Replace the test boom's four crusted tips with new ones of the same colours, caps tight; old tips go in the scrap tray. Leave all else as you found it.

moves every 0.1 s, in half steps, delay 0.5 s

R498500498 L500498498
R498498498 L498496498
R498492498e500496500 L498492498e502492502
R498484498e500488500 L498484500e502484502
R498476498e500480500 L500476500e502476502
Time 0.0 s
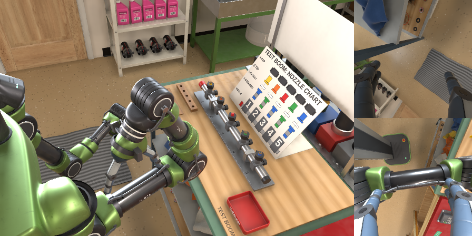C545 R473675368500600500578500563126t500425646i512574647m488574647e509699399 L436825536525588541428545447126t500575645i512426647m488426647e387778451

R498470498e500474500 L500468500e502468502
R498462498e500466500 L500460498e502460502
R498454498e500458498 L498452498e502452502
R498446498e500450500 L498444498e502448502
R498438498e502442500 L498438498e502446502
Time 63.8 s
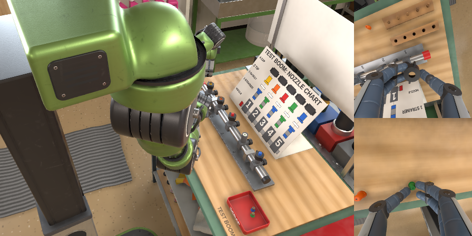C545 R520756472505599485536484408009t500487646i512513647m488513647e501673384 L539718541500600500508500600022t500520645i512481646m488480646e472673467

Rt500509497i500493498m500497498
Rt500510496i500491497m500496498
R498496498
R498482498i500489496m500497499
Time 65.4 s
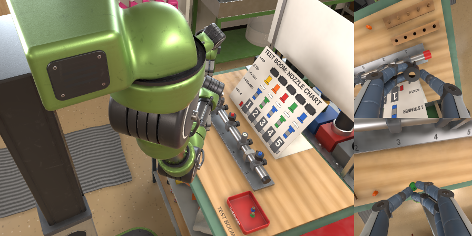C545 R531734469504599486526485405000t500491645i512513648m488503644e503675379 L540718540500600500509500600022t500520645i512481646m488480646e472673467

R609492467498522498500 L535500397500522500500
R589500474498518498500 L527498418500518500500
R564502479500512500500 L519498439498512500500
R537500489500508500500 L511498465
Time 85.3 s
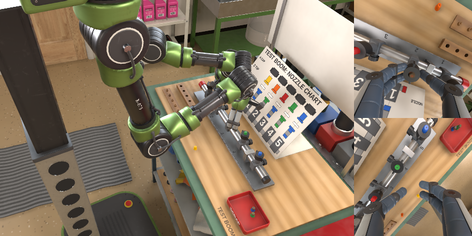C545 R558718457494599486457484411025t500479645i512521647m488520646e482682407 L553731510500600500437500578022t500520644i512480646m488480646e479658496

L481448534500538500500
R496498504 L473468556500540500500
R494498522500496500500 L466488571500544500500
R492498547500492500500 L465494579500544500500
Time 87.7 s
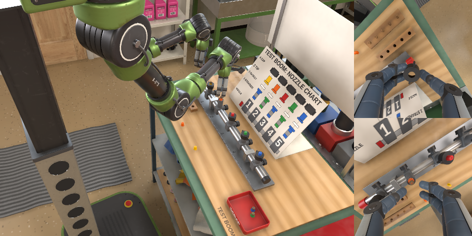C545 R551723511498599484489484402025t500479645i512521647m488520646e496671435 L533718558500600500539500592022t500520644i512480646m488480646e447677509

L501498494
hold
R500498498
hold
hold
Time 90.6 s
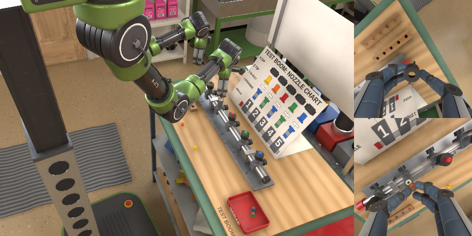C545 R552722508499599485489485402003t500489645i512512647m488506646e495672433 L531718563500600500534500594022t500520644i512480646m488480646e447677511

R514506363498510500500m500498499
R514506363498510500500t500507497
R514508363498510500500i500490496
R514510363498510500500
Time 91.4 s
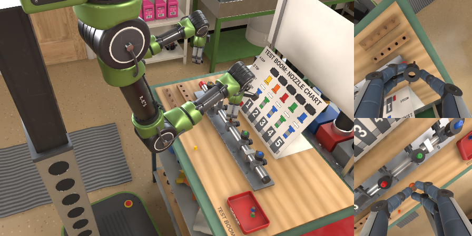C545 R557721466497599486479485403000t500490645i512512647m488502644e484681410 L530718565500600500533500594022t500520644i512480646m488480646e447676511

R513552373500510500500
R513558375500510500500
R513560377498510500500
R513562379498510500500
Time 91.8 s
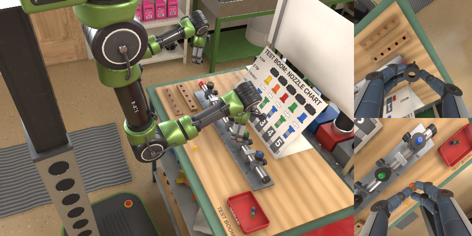C545 R560723443496599486473485405000t500490645i512512647m488502644e478683403 L530718565500600500533500594022t500520644i512480646m488480646e447676511

R512558385498510500500
R511554393498508500500
R508544412498506500500
R506532436498504498500
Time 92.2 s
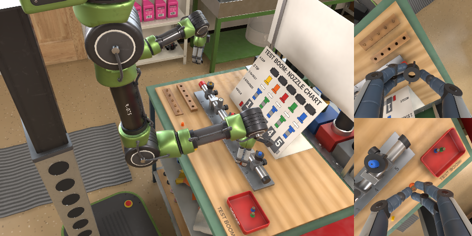C545 R563731421495599486468485407000t500490645i512512647m488502644e475684399 L530718565500600500533500594022t500520644i512480646m488480646e447676511

R501516462
R499506484
hold
hold
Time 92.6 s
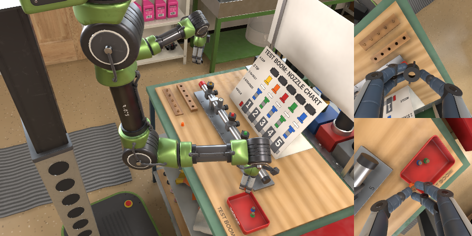C545 R565742401494599486462485409000t500490645i512512647m488502644e475684397 L530718565500600500533500594022t500520644i512480646m488480646e447676511

hold
hold
Rt500506498i500489495
hold
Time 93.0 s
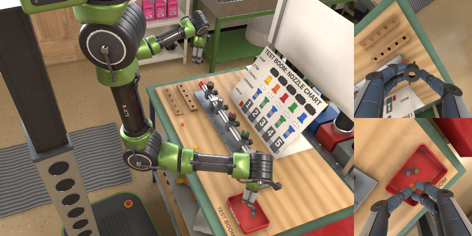C545 R566746393494599486461485409000t500490645i512512647m488502644e477683396 L530718565500600500533500594022t500520644i512480646m488480646e447676511

R498498502
hold
L498498502t500478492i500522490
Rt500505498i500491496
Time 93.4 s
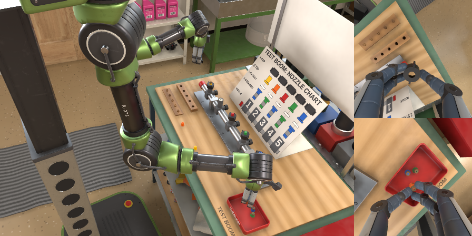C545 R566746393494599486461485409000t500490645i512512647m488502644e476684396 L530718565500600500533500594022t500520644i512480646m488480646e447676511

Rt500502499i500493497m500502501
Rt500502500i500494498m500503502
R498508500m500503501
R498528498500502502500t500503499
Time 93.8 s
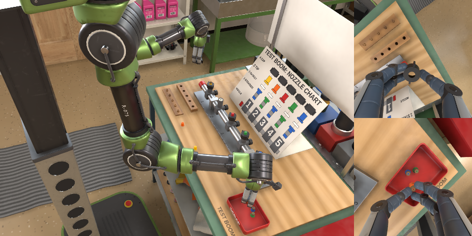C545 R566746393494599486461485409000t500490645i512511647m488502644e476684396 L530718565500600500533500594022t500520644i512480646m488480646e447676511

R498540498 Lt500476490
R496542500
R496534500
R496524500
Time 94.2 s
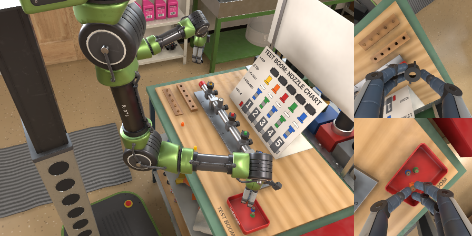C545 R566746393494599486461485409002t500488646i512511647m488504645e476684396 L530718565500600500533500594022t500521645i512481645m488481645e447676511

R498514500
hold
hold
hold
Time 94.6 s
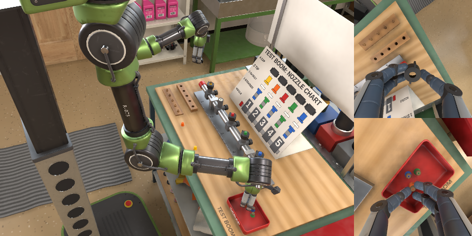C545 R566752393493599486460484410002t500488646i512511647m488505645e477683396 L530718565500600500533500594022t500521645i512481645m488481645e447676511

R498500500t500503499i500496499
Rt500501500i500499500
Rt500499500i500501500m500501500
R498500500t500498500i500502500m500503500
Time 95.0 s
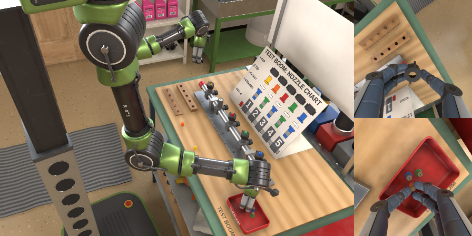C545 R566755393493599486460484410002t500488646i512511647m488505645e478683396 L530718565500600500533500594022t500521645i512481645m488481645e447676511

Rt500496499i500503499m500504500
R498496500t500495499i500504499m500505500 Li500520492
R498478500t500492500i500508500m500511501
R496458502m500511501
R491442511i500504500
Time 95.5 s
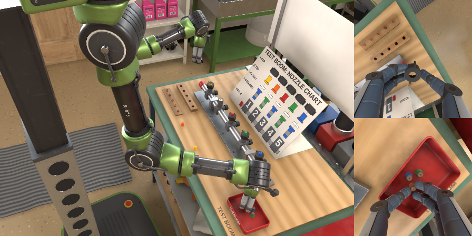C545 R566755393493599486460484410004t500488646i512512647m488505645e478683396 L530718565500600500533500594022t500521645i512481645m488481645e447676511

R484436527500498500500
R469452556500494500500
R453474582500492500500m500501500
R441492605500490500500
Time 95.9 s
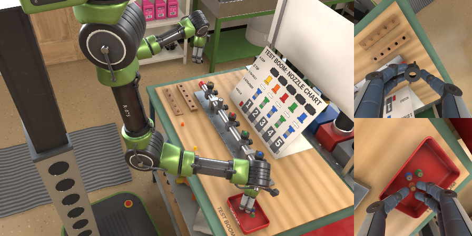C545 R566755393493599486460484410015t500482645i512516646m488511645e478683396 L530718565500600500533500594022t500521645i512481645m488481645e447676511

R436498615502490500500
R436500617502490500500
R434502617502490500500
R434502617502490500500
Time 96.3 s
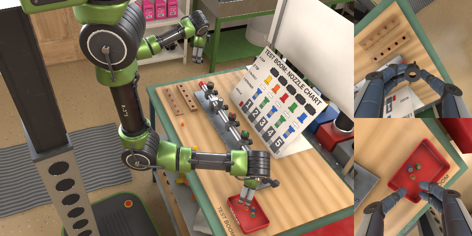C545 R564745397494599485461484409024t500478646i512520647m488520646e474684397 L530718565500600500533500594022t500521645i512481645m488481645e447676511

R433502619502488500500
R435500619502488500500
R435502619502490500500
R433502619502490500500
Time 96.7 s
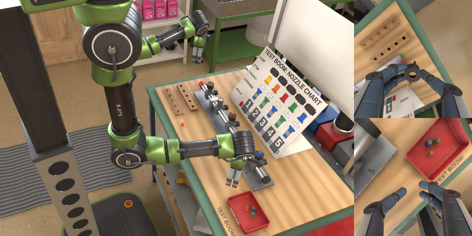C545 R554744415495599485466484407025t500478646i512520647m488520646e465684398 L530718566500600500533500594022t500521645i512481645m488481645e447676511

R433502619502490500500
R433500619502490500500
R435500619502490500500
R435502619502490500500
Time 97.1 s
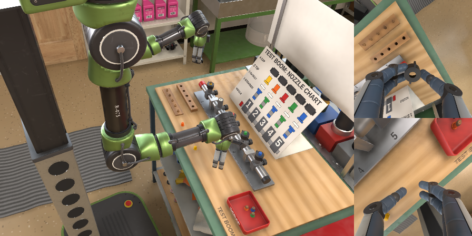C545 R543745435496599484472484405025t500478646i512520647m488520646e460684396 L530718565500600500533500594022t500521645i512481645m488481645e447676512

R435502619502490500500
R433506619502488502500
R436508617502488502500
R438514609502490500500
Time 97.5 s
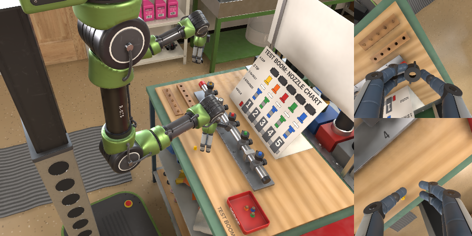C545 R532745455497599484478484404025t500478646i512520647m488520646e461684395 L530718566500600500533500594022t500521645i512481645m488481645e447676512

R445518600502492500500
R455520578502494500500
R467516557502494500500
R481510530
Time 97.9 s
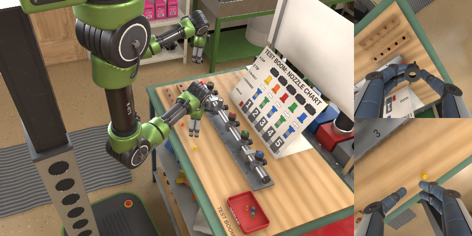C545 R522746475498599484484484403025t500478646i512520647m488520646e466684399 L530718566500600500533500594022t500521645i512481645m488481645e447676512

hold
hold
hold
hold
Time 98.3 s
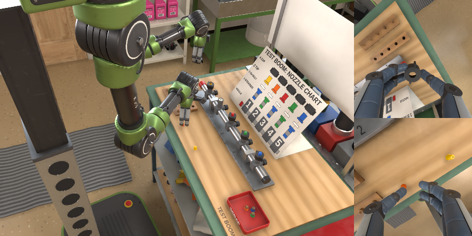C545 R512749493499599484490484402025t500478646i512520647m488520646e471683408 L530718566500600500533500594022t500521645i512481645m488481645e447676511

hold
hold
hold
hold
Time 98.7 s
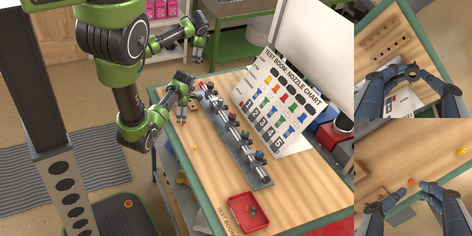C545 R510750497499599484491484402025t500478646i512520647m488520646e471683411 L530718566500600500533500594022t500521645i512481645m488481645e447676511

R498516496t500505500i500495500m500496500
R498530496
R498538498t500505500i500495500m500496500
R500530500t500505500i500495500m500496500
R500518500t500505500i500495500m500496500 Lt500475489i500519493
R498510498t500505500i500495500m500496500
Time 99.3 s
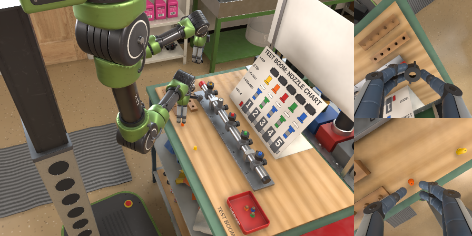C545 R510750497499599485491484402025t500478646i512520647m488520646e471683410 L530718566500600500533500594022t500521645i512481645m488481645e447676511

Rt500505500i500495500m500496500
Rt500501500i500499500m500496501
Rt500499500m500496501 Lt500478491i500518493m500517493
Ri500500499m500495500 Lt500483494i500514495m500513495
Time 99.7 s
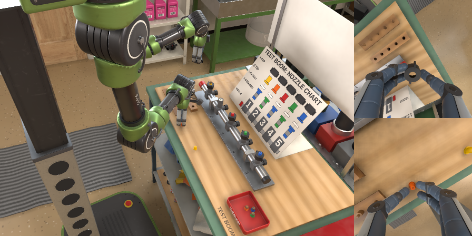C545 R510756497499599484491484402012t500485646i512514647m488515646e472683411 L530718566500600500533500594022t500521645i512481645m488481645e447676511

Rm500494499
Rt500505499i500496499m500498499
Rt500507498i500495499m500498499
R500496498t500505498m500500499
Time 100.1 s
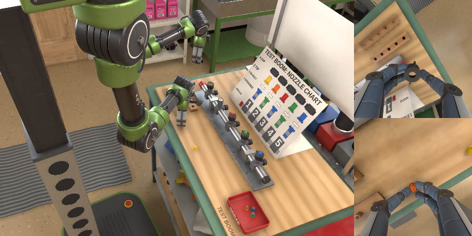C545 R510756497499599485491485402006t500488646i512512647m488511647e472683411 L530718566500600500533500594022t500521645i512481646m488481645e447676511

R498482498t500504498i500494498m500499499
R500460498
R508432503
R522408506t500504499
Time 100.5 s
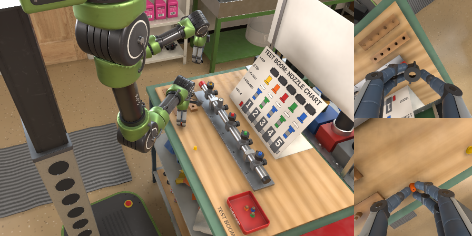C545 R510757497499599484491484402003t500489646i512512647m488506646e472683411 L530718566500600500533500594023t500521645i512481646m488481646e447676511

R545396514
R564394522i500493498m500499500
R582396525498502502500t500505498
R592400530i500492497
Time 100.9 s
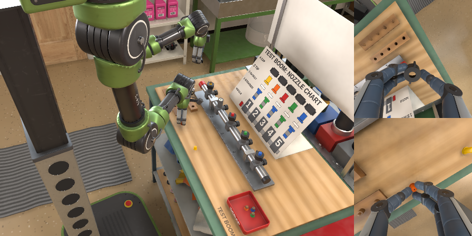C545 R510753496499599485491485402002t500490645i512512647m488505645e472683411 L530718566500600500533500594023t500521645i512481646m488481646e447676511

R604414533t500506497m500499499
R611432534 L499498494
R615456536t500506498i500492497 L504498480500504500500
R611476534500502498500i500491497m500499500 L509498463500508500500
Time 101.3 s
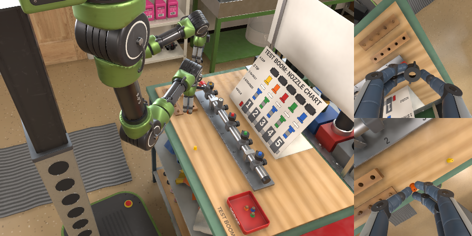C545 R518736499499599485491485402001t500490645i512512647m488505645e474682414 L530718566500600500533500594023t500521645i512481646m488481646e447676511

R592490528 L514498453500510500500
R567496520t500507497i500490496m500499500 L514498453500510500500
R537498509m500498500 L509498469
L504498482
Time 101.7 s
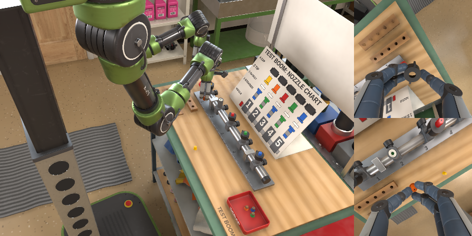C545 R535723505498599484491484402000t500491645i512512647m488503644e484678425 L530718565500600500533500594023t500521645i512481646m488481646e447676511

hold
hold
hold
hold
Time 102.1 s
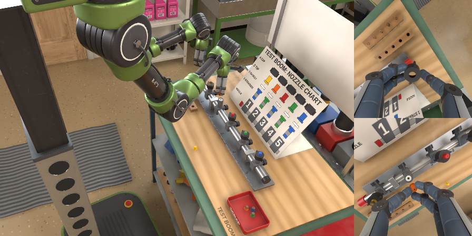C545 R551721510498599484490484402000t500491645i512512647m488503644e495672434 L533718559500600500538500592023t500521645i512481646m488481646e447677509

R500514500502500500500
R500528500
R500536500
R500532500
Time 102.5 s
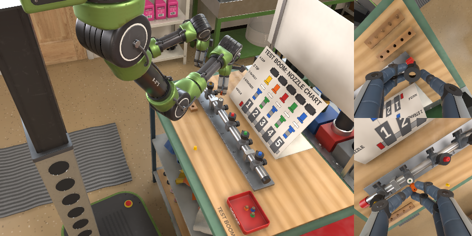C545 R552721510498599484490484402000t500491645i512512647m488502645e496671435 L533718557500600500539500592023t500521645i512481646m488481646e447677509

R498526500
R498518500 L498498498
R498512498
R498506498
hold
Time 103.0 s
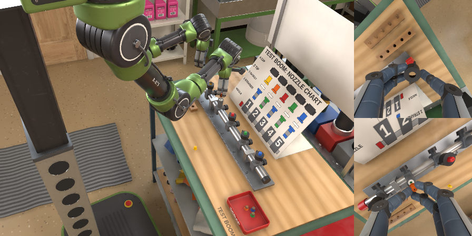C545 R552725511498599485490485402000t500491645i512512647m488502645e496671435 L533718557500600500539500592023t500521645i512481646m488481646e447677509

hold
R498500498
hold
hold
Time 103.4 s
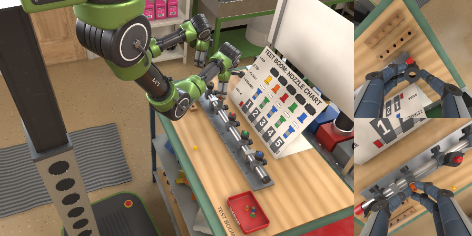C545 R552729511498599485490485402000t500491645i512512647m488502645e496671435 L533718557500600500539500592023t500521645i512481646m488481646e447677509

Rt500503499i500494498
R498500498t500499500i500499500m500499500
Rt500498500i500501500m500502500
Rt500497500i500503500m500503500
Rt500496500i500504499m500505500
R498498498t500491500i500507499m500512501
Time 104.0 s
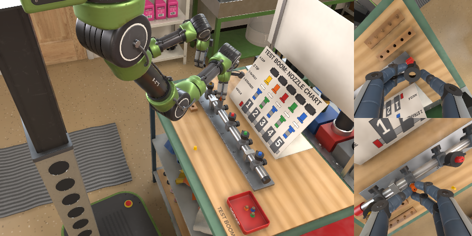C545 R552729511498599485490485402000t500491645i512512647m488502645e496671435 L533718557500600500539500592023t500521645i512481646m488481646e447677509

R500478498t500491500i500507499m500515501
R500456496i500504500m500513502
R504440478500504500500m500508501
R508440453500510500500 L499498494
